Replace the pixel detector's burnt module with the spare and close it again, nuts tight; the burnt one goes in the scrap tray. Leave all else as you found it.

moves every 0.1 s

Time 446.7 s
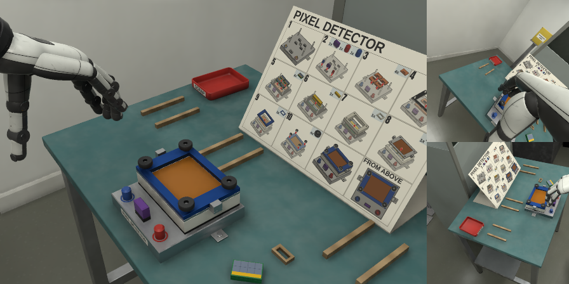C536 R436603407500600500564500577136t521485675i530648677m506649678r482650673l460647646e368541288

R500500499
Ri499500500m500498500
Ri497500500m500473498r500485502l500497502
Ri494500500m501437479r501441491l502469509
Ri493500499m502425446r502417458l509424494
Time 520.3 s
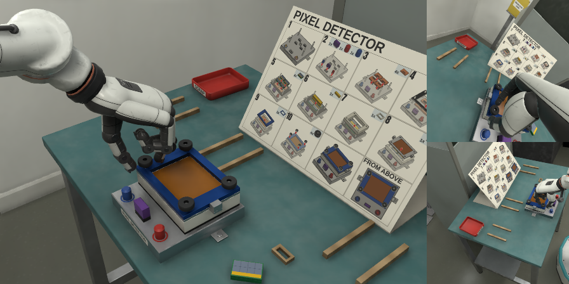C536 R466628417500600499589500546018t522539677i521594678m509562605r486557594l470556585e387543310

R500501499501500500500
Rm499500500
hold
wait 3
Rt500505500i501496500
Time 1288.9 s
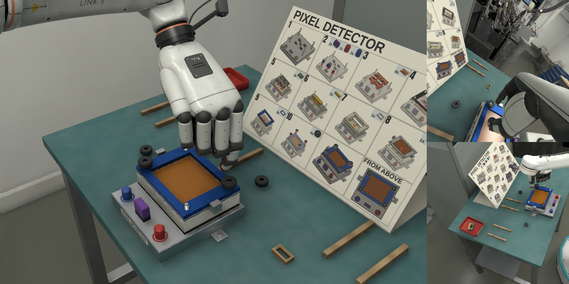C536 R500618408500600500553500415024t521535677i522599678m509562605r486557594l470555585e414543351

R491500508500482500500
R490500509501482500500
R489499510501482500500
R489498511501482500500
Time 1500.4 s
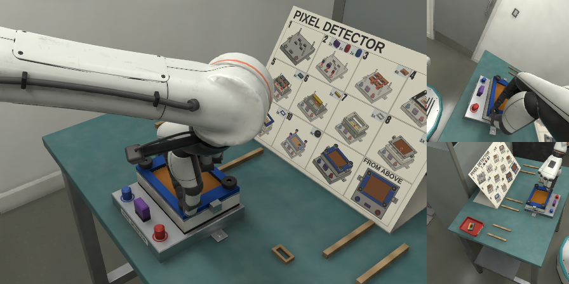C536 R487627389500600500462500593008t522546676i522586678m509564589r486561580l469560572e407540334

R500500499501516500500
R500500499500516499500
R500500499500516499500
R500500499501516499500
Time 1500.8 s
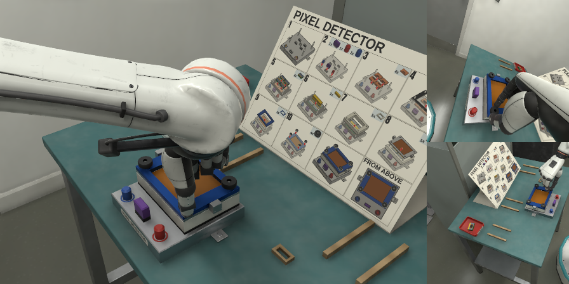C536 R487627389500600500488500599008t522546676i522586678m509564589r486561580l469560572e400540332

R500500499501516499500
R500500499500516499500
R500501499500516499500
R500501499500516499500
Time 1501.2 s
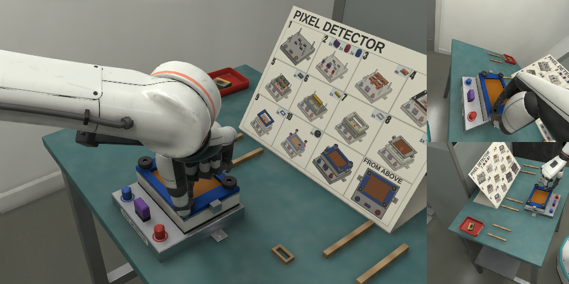C536 R487627389500600500513500599008t522546676i522586678m509564589r486561580l469560572e392540330

R500500499501516500500
R500500499501516500500
R499500499500516499500
R499500500500516499500
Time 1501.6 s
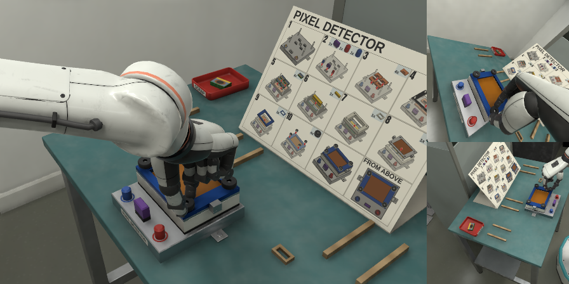C536 R487627389500600500533500594008t522546676i522586678m509564589r486561580l469560572e384541328

R500501500500516499500
R500501500500516499500
R500501499500516499500
R500501499500515499500
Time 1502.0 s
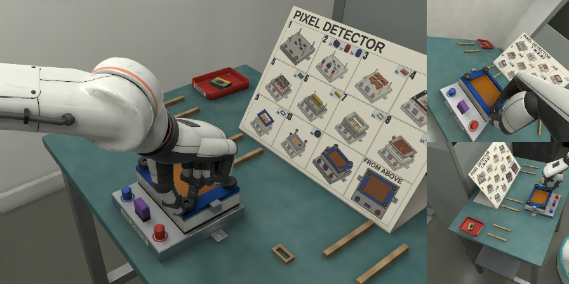C536 R487627389500600500557500582008t522546676i522586678m509564589r486561580l469560572e378543324

R499501499500515500500
R499501499500516500500
R499501499500516499500
R499501499500516499500
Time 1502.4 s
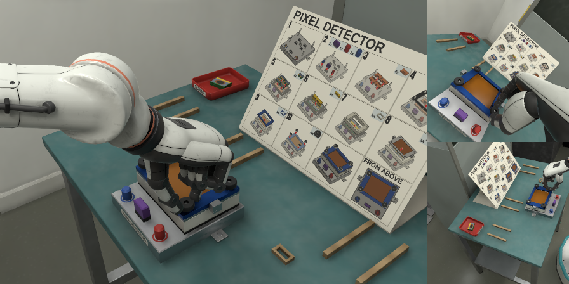C536 R487627389500600500575500566008t520546676i522586678m509564589r486561580l469560572e374545320

R500501499500515500500
R500501499500516500500
R499501499499516500500
R499501498499516500500
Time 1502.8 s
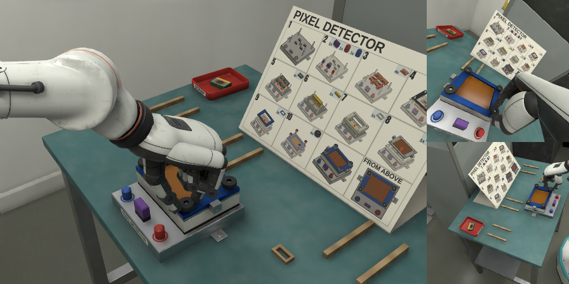C536 R487627389499600501588500547008t519546676i522586679m509564589r486561580l469560572e373546316

R499501498499516500500
R499502498499516500500
R499502498500516500500t507523492
R499502498500516500500
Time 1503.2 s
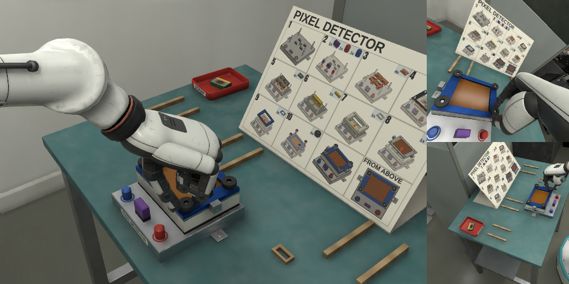C536 R487627389500600502597500525007t518546676i522586679m509564589r486561580l469560572e375546313

R499502498499517500500
R499502498499517500500
R499502498499514500500t509523493i504474491
R499502498499510501500
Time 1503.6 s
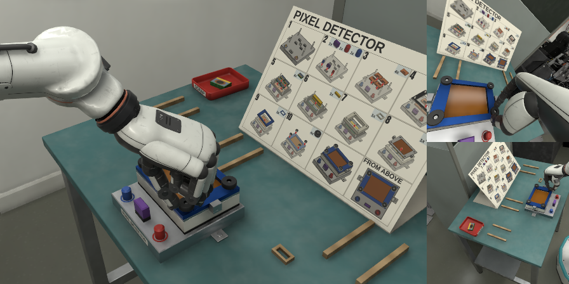C536 R487627389501600502600499504008t517546676i522586679m509564589r486561580l469560572e378545312

R499502498499507501500t511523493
R500500499500497500500
hold
hold
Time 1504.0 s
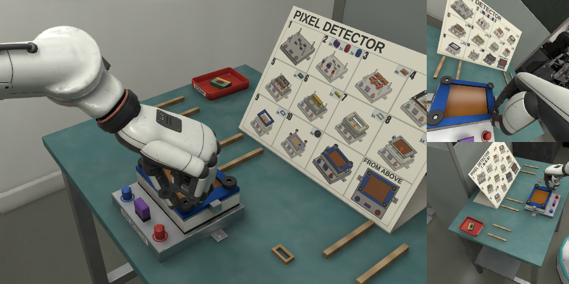C536 R487627389501600502600499506007t518546676i522585678m509564589r486561580l469560572e379545313

Rt511519494i503480493
Rt511514496i502485495m500500501r500500501l500499501
Rt509509498i501490497m500499503r500499503l501498502
Rt506505499i500493498m500499505r500498504l501498504
Rm500499506r500498505l501498504
